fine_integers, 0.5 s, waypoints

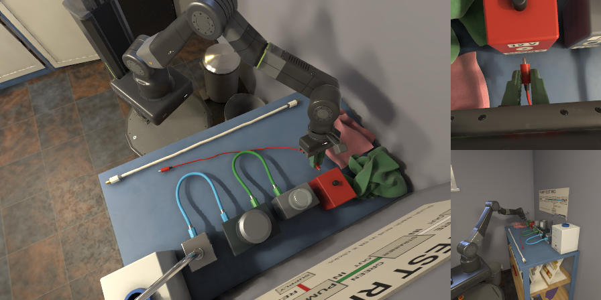R 797 60 56, 38 -18 -91, -43 -90 0, 12. Base. Camera 727 -316 785, -23 28 -93, 77 64 0
79687,5954,5591,29052,-6505,6422,1248,0,0,0

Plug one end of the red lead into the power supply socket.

80936,5025,5526,29059,-6496,6414,43,-11,4,0
